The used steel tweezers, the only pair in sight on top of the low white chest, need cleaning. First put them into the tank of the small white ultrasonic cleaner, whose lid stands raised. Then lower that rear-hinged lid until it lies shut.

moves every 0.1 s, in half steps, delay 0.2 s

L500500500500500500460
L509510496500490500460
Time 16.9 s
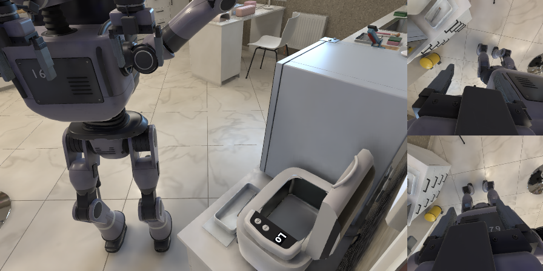C537 R392559391500600500400500501094e327535382 L457559410500600501400500501094e512523451

L522526490498474500460
L536540485498462502500
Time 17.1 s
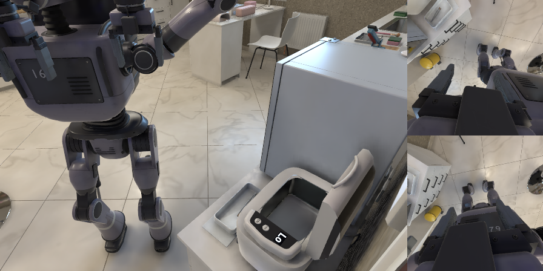C537 R392559391500600500400500501094e327535382 L457559410500600501400500500094e512523451

L545550481498452502500
L550554478498446502460
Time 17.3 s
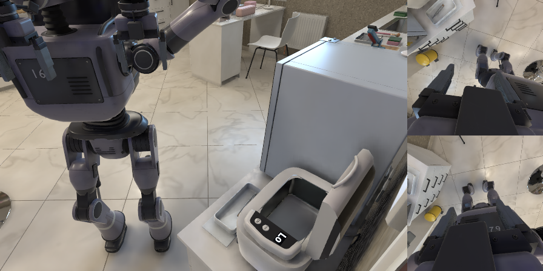C537 R392559391500600500400500501094e327535382 L460562408500600500401500487090e513526451

L552556478496446499472
L552556478496446499500e529574498
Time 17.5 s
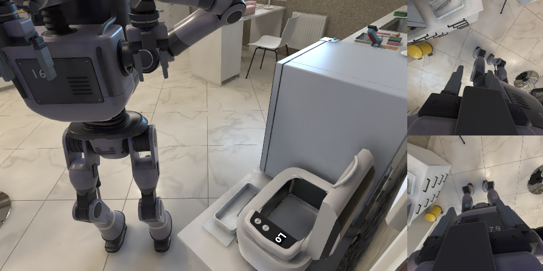C537 R392559391500600500400500501094e327535382 L465568406499600499405499468040e517532452

L550554478496446499500e524572503
L547550481498450500500e515560507
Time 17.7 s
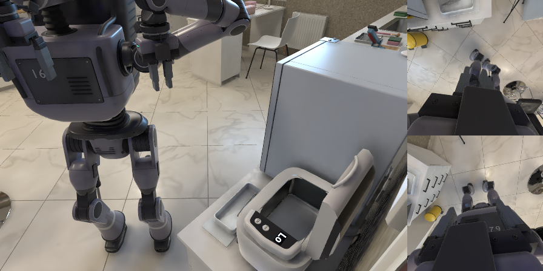C537 R392559391500600500400500501094e327535382 L471575404500600498414498449026e521540451

L543546482498454500500e504524529
L541544482498456500500e492480549
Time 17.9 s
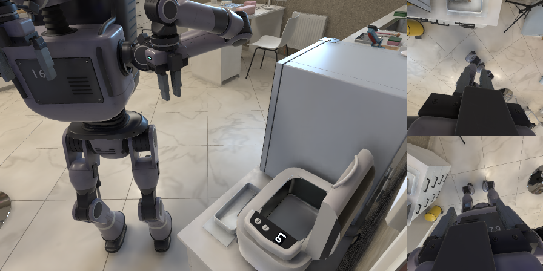C537 R392560391500600500400500501094e327535382 L476580401500600497426498433026e524548451

L546546483496454499500
L551552480496448499500
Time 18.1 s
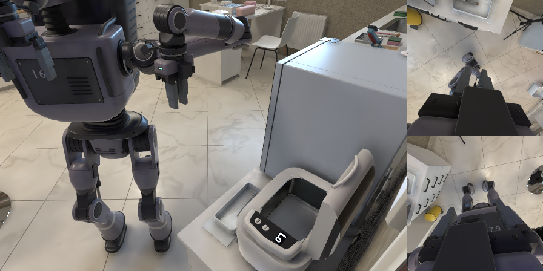C537 R392560391500600500400500501094e327535382 L481586399500600496438497421026e524552454

L554554479496446501500
L553554481496446501500
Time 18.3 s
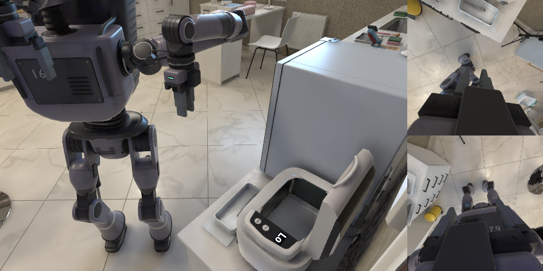C537 R392559391500600500400500501094e327535382 L486591397501600495454496411026e523548460

L551554480496446499500
L552554478496446499500
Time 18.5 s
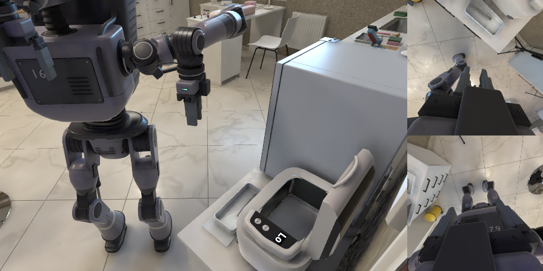C537 R392559391500600500400500501094e327535382 L492597395501600494473495404026e521546463

L552554478496446499500
L551554480496446501500
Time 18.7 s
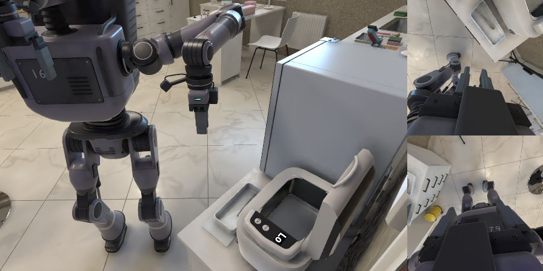C537 R392559391500600500400500501094e327535382 L497603393503600494494494400026e521545464

L551556480496446501500
L552558478496446499500
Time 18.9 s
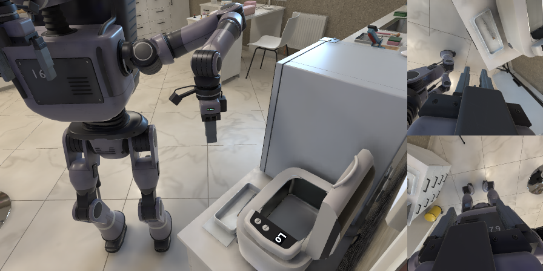C537 R392559391500600500400500501094e327535382 L503609391504600493515493401026e521544463

L552564478498448500500
L552570478498448502500
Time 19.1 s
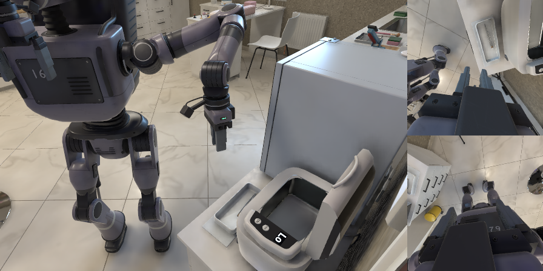C537 R392559391500600500400500501094e327535382 L509616388505600493535492407026e521545462

L550576478496452501500
L546578477496458499500
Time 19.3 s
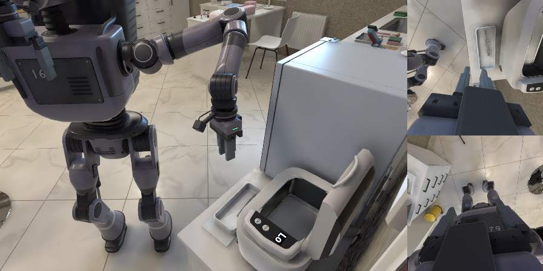C537 R392559391500600500400500501094e327535382 L515623386506600494553491416026e522547458

L539580478498466500500
L530578482498476500500
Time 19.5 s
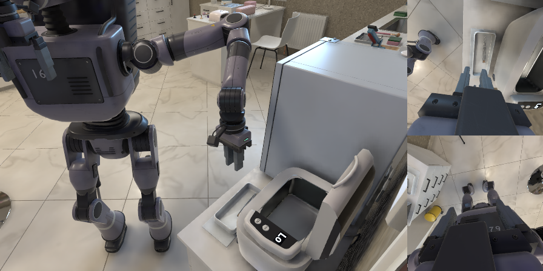C537 R392559391500600500400500501094e327535382 L520632384507600494568490427026e524550455

L521564486498488500500
L512544490498496500500
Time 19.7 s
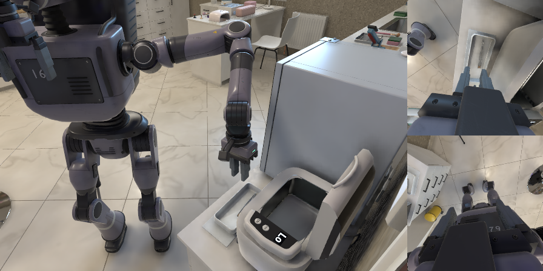C537 R392559391500600500400500501094e327535382 L524641381508600494576490436026e525555451

L505522495
L500506500
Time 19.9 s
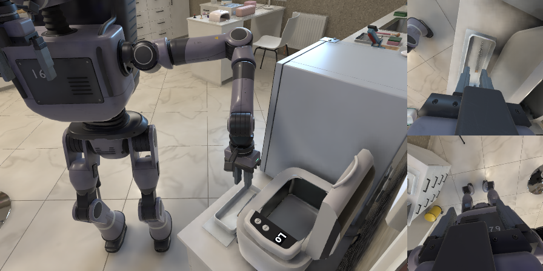C537 R392559391500600500400500501094e327535382 L526647380508599494578490439026e526560448

hold
hold
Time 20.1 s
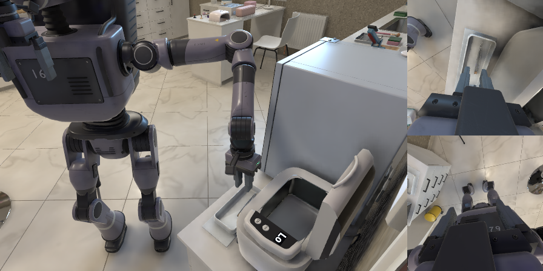C537 R392559391500600500400500501094e327535382 L527649380508599493578490439026e526561447

L506522493500498500500
L511544488
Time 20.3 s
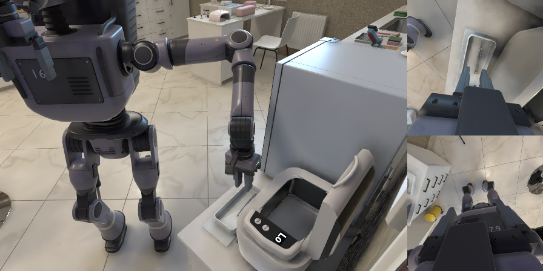C537 R392559391500600500400500501094e327535382 L527649380508599493578490439026e526561447

L511556486500498498500
L511556488
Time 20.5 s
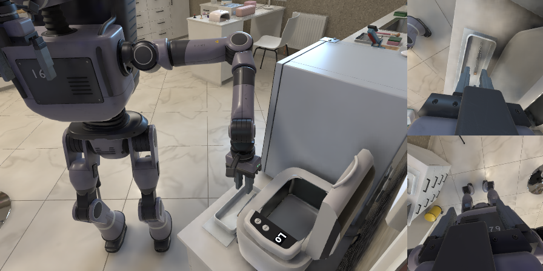C537 R392559391500600500400500501094e327535382 L528652379508599494579490440026e526563447

L508550493
L505542495498500500500
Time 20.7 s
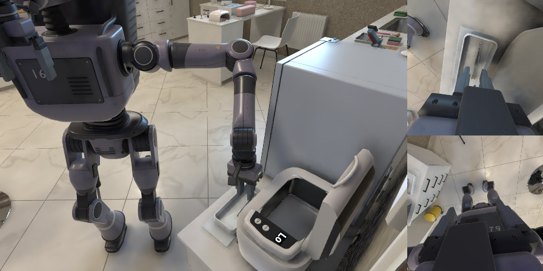C537 R392559391500600500400500501094e327535382 L529659377509599494579489440026e526567444

L503532497
L502522498
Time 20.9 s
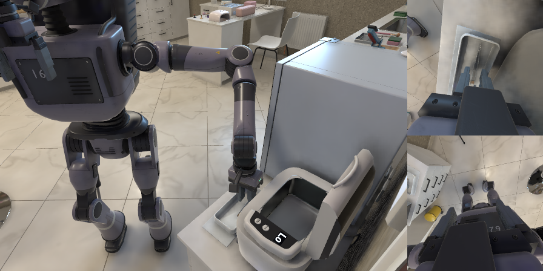C537 R392559391500600500400500501094e327535382 L530664377509599494579489440026e526571442

L502512500
hold
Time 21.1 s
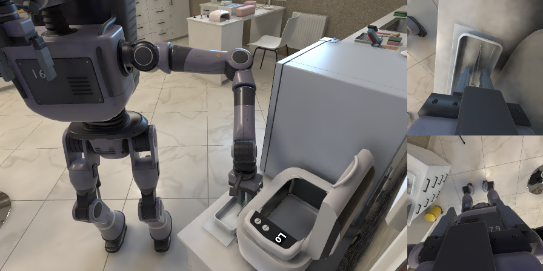C537 R392559391500600500400500501094e327535382 L530667376509599493579489440026e526574441

hold
hold
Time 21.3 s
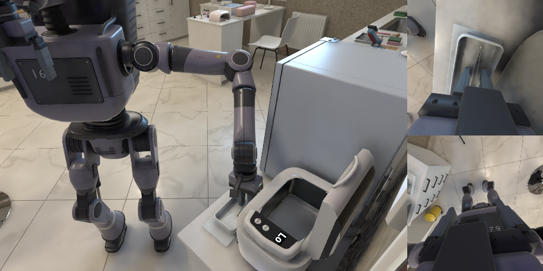C537 R392559391500600500400500501094e327535382 L530668376509599493579489440026e525575441

L500498500500500500481
hold
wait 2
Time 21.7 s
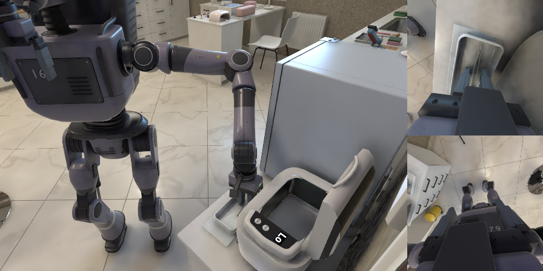C537 R392559391500600500400500501094e327535382 L530668376509599493579489440026e525575441

hold
hold
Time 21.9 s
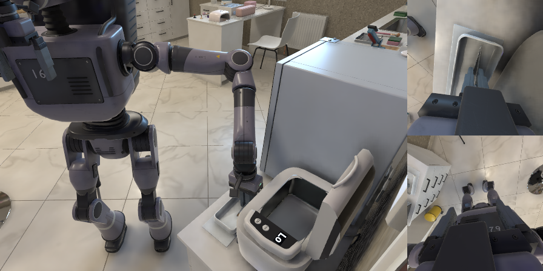C537 R392559391500600500400500501094e327535382 L530668376509599493579489440010e526574441

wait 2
L498480502
L495454503
L493428503
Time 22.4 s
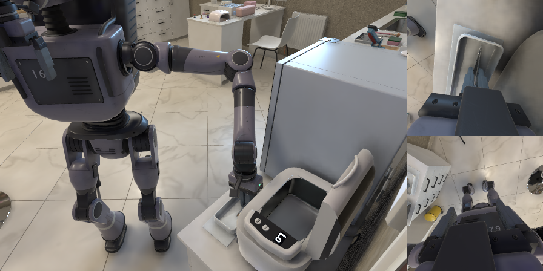C537 R392559391500600500400500501094e327535382 L530668376509599493579489440010e526574441

L493414505
L492406507
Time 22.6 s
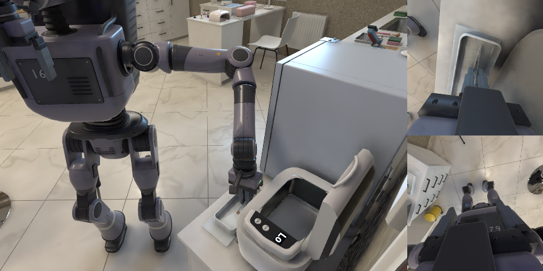C537 R392559391500600500400500501094e327535382 L530663377509599493579488440010e526571442

L493404505
L501404496
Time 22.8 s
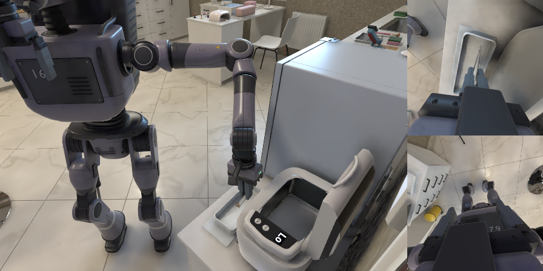C537 R392559391500600500400500501094e327535382 L529654377509599493579488440010e526566445

L516412483502502502500
L539438461503506503500
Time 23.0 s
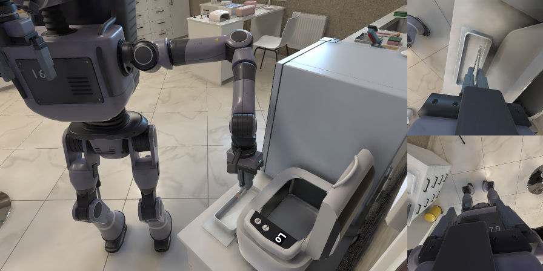C537 R392559391500600500400500501094e327535382 L528643378509599493579488440010e526560448

L559466443505508503500
L569490433507510506500
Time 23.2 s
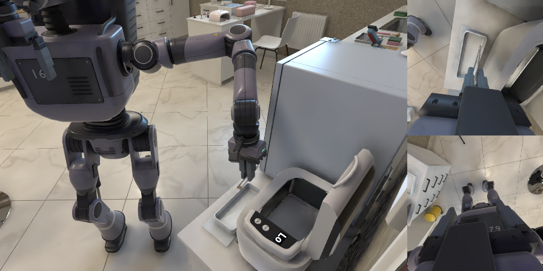C537 R392559391500600500400500501094e327535382 L529633376509599493579489439010e526558449

L571500433505510503500e485588415
L566504438504508501500
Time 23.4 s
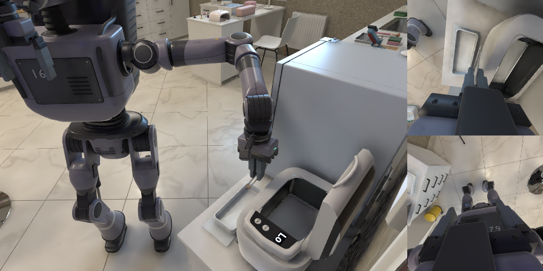C537 R392559391500600500400500501094e327535382 L536628370506600495577492437010e526565445

L561504441504508501500
L549504453504508501500
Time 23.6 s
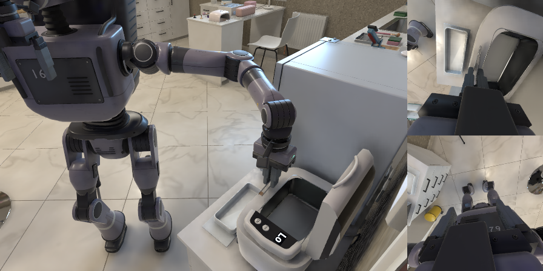C537 R392559391500600500400500501094e327535382 L544628363503600497575496434010e525575435

L533502468504506499500
L520500484
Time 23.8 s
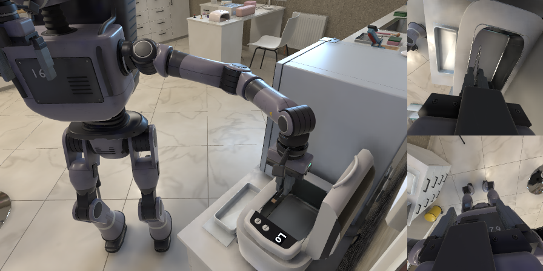C537 R392559391500600500400500501094e327534382 L550628357501600498573498431010e521580424

hold
hold
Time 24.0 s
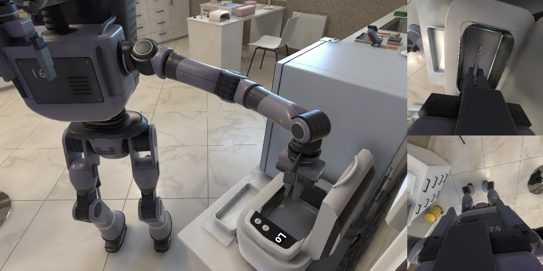C537 R392559391500600500400500501094e327534382 L554629353500600499571500429010e518581416

L502502500500500500500
hold
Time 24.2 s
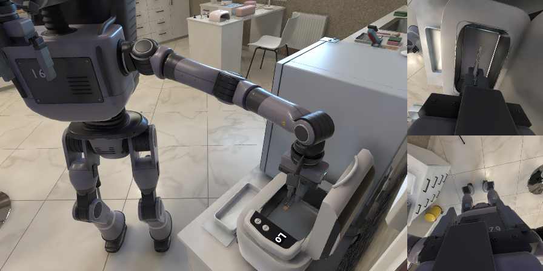C537 R392559391500600500400500501094e327534382 L555629353501600499571499429010e517580415

hold
L499524496
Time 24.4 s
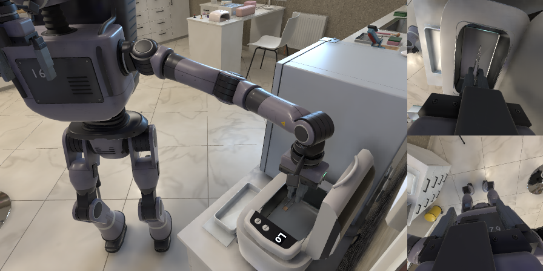C537 R392559391500600500400500501094e327534382 L555629353501600499571499429010e517580415

L497550493
L497572495
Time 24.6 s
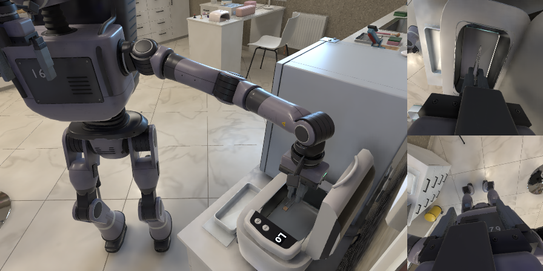C537 R392559391500600500400500501094e327534382 L555629353501600499571499429010e517580414

L498580498
L500572498
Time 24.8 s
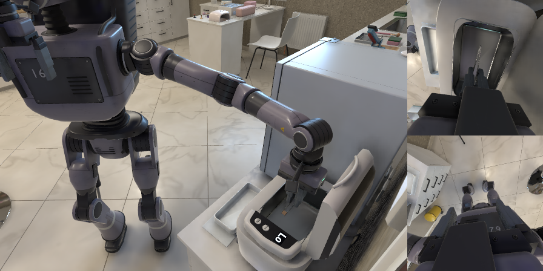C537 R392559391500600500400500501094e327535382 L554634352501600499571499429010e516582413

L500558500
L500542500
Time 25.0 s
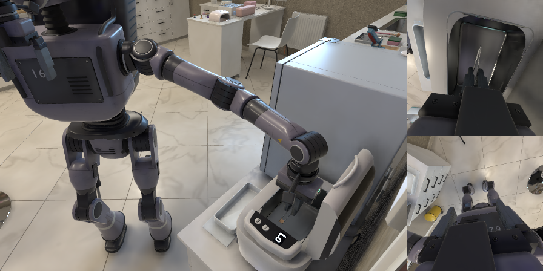C537 R392559391500600500400500501094e327535382 L554643352501600500571499429010e515585412

L500528500
L500512500
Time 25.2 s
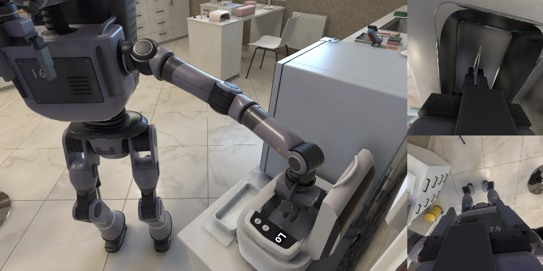C537 R392559391500600500400500501094e327534382 L554650352501600499571499429010e513587411

hold
hold
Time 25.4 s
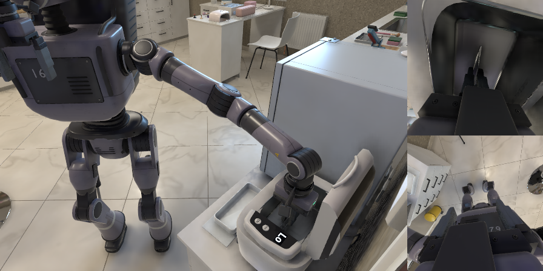C537 R392559391500600500400500501094e327534382 L554653352501600499571499430010e512588410

L500500500500500500518
hold
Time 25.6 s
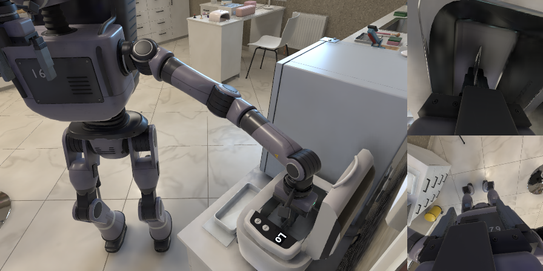C537 R392559391500600500400500501094e327534382 L554654352501600499571499429010e512589410

hold
hold
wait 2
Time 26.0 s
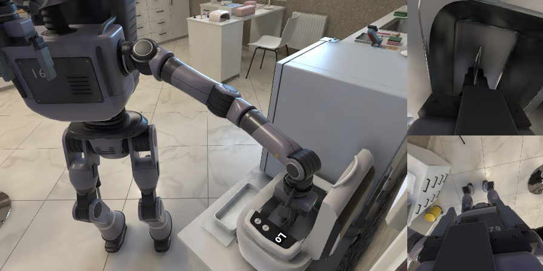C537 R392559391500600500400500501094e327535382 L554654352501600499571499429010e512589410

L500496500
L500476500
